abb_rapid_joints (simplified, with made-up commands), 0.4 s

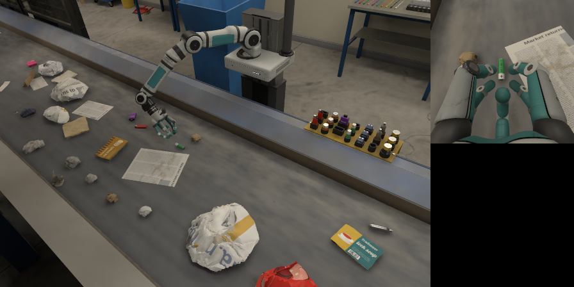R joints 23 74 58 42 77 8, 680 -89 81, -2 72 -69, 60 -54 -58, 33, tips 0 -30 147, 30 -10 146, 13 18 147, 13 -17 93, -21 -7 147. Torso joints 796. Base. Camera 1474 1055 1189, -53 -53 -66, -65 75 -8
MoveAbsJ [23.5,73.6,57.9,42.3,76.6,8.0], v10, fine, tool0;
g_MoveTo 33.3;
Set_thumb [0.0,-30.4,146.8];
Set_index [29.6,-9.6,146.4];
Set_middle [13.3,18.2,146.9];
Set_ring [12.8,-16.7,93.2];
Set_little [-21.2,-6.7,146.8];
Set_torso [796.4];
Set_base [0.0,0.0,0.0];

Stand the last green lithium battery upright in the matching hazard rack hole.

MoveAbsJ [21.8,75.8,58.2,43.4,74.1,6.9], v100, fine, tool0;
g_MoveTo 33.5;
Set_thumb [0.0,-30.2,146.2];
Set_index [29.3,-9.4,146.2];
Set_middle [13.6,18.5,146.9];
Set_ring [12.6,-16.9,93.7];
Set_little [-21.4,-6.5,146.7];
Set_base [0.0,0.1,0.0];
